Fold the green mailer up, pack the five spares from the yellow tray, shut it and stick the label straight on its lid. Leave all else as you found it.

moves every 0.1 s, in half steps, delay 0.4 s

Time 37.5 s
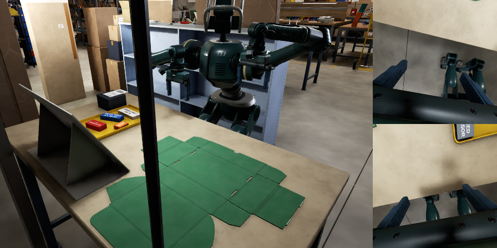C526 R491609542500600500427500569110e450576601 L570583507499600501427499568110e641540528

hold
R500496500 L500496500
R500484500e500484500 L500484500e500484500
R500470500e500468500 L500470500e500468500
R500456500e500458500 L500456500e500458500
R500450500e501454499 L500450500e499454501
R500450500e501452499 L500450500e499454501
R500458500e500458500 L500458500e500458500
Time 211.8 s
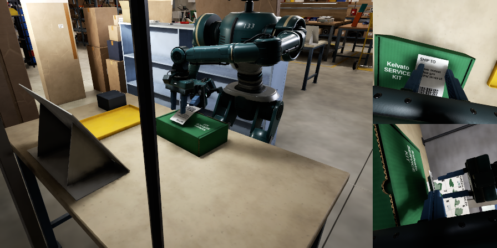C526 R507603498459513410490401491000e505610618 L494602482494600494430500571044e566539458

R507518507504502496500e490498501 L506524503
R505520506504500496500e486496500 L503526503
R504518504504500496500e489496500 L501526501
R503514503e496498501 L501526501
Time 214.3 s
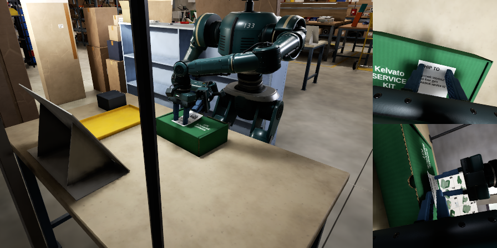C526 R510610502458519411486402486008e492605614 L496614484495600494431501572044e567545458

R495496527500504500500e485488514
R498498510e471488489
Re464486473
Re464484471
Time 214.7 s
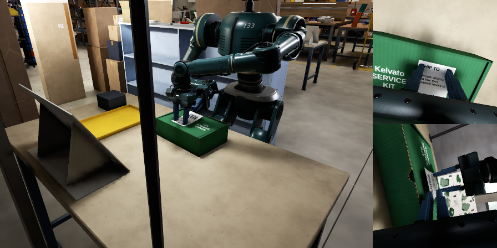C526 R509609509457519412485402486008e491603619 L496614484495600494431500572044e567545458

R497502503499502501511e467484473 L501502501
R479498525497514503500e483488497 L507496504
R463492548497524506500e498492521 L511488509
R472492540497520506500e495494513 L507486507
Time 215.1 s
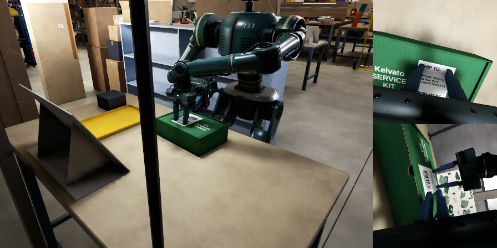C526 R509609509456519412485402487008e484600615 L496614484494600494431500572044e567545457

R490498515e486492491 L503494503
Re479490478
R484494512500510503515 L507500504
R456484535497526506500 L515500516
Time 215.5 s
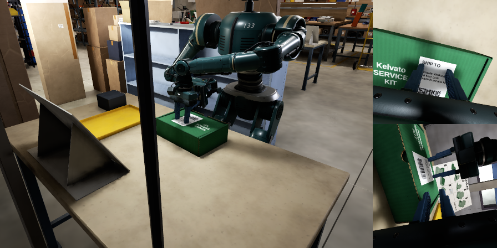C526 R504608516445515418487401490019e482598616 L498612485494600494431500572044e568544457

R439474549495536510530 L518504519
R435466547494538511500 L514514515
R436464540495536510500 L507518507
R444466534495532510500 L501512501
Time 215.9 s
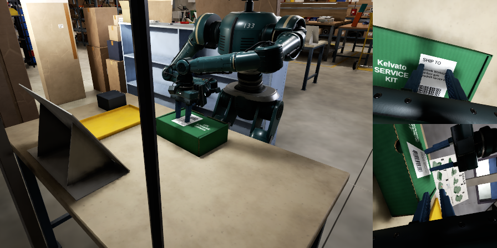C526 R499606520437513423489401493029e480597615 L499612486494600494431500572044e569544456

R460474524496524507500 L501504501
R478486515497514503500 L504496504
R491496505499506501500 L510490510
R499498501e507506502 L515486516
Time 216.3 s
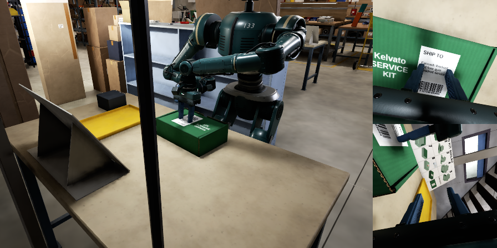C526 R485599529419504442496400498050e480596617 L501614488494600494430500572044e569545456

R500500500500502500500e507506502 L521492519
R500500500 L519504518
L514514512
L505518506
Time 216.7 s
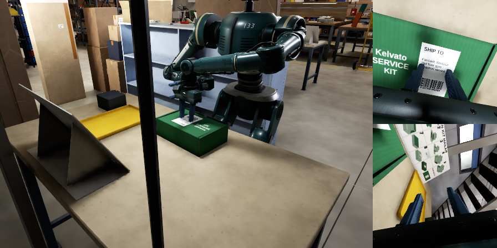C526 R482597531415502448497400500050e481597618 L504612491494600494431500572044e570544456

L501512504
L501504501
L504498504
L510488510
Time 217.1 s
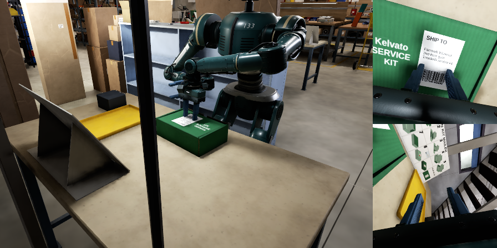C526 R482597531415503448497400500050e481597618 L506614493494600494431500572044e571545455

L515484516
L521492522
L519504520
L514514512
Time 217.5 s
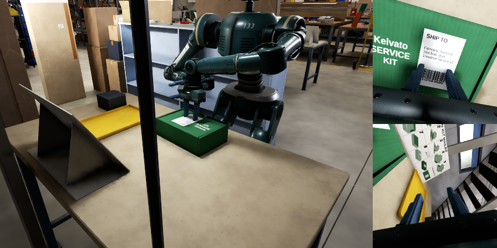C526 R482597531415503448497400500050e481597618 L507613494495600494431500572044e571544455

L507516507
L503514503
L501506501
L501496501
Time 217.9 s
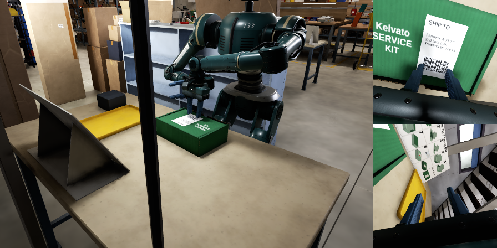C526 R482597531415503448497400500050e481597618 L511613498494600494431500572044e571544455

L506476495501500501505
L512450486500500503500
L526442473497500503500
L544448456496500504500
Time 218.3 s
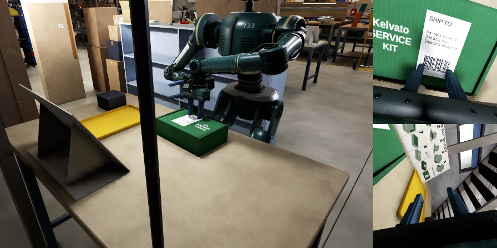C526 R482597531415503448497400500050e481597618 L512614498494600494431500572044e571545455

L557458441497500503506
L564466434497500503500
L567472431497500503500
L567472431494500503500e601480479
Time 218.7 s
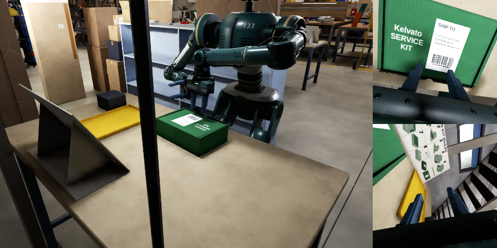C526 R482597531415503448497400500050e481597618 L517603492492599492431500572049e580538450

L566474433496500501505e597478489
L564476437497498503500
L554478447497498503500
L537484463
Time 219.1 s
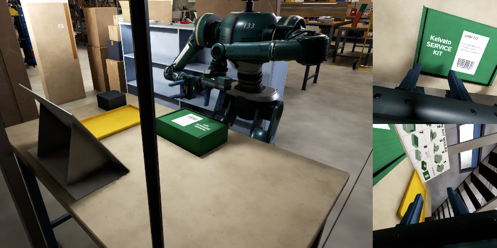C526 R482597531415503448497400500050e481597618 L532596478489599490431500572055e601534444

L519492479
L506498492499500499500
hold
hold
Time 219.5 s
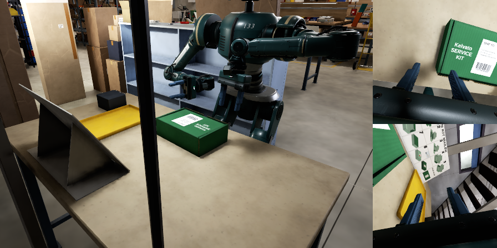C526 R482597531415503448497400500050e481597618 L544591466487599489430499572060e619532444

hold
hold
hold
hold
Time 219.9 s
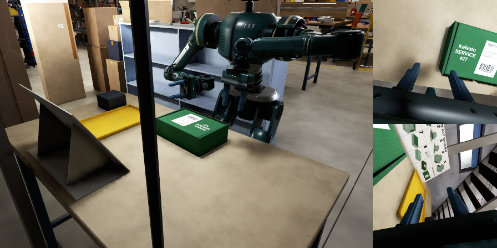C526 R482597531415503448497400500050e481597618 L544591466488598488430500572060e620532444

hold
hold
hold
hold
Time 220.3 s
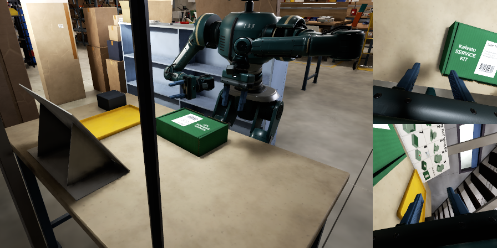C526 R482597531415503448497400500050e481597618 L544591466488599488430500572060e620532444

hold
hold
hold
hold
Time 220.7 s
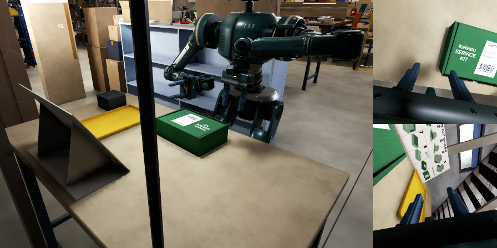C526 R482597531415503448497400500050e481597618 L544591466488599488430500572060e620532444

done
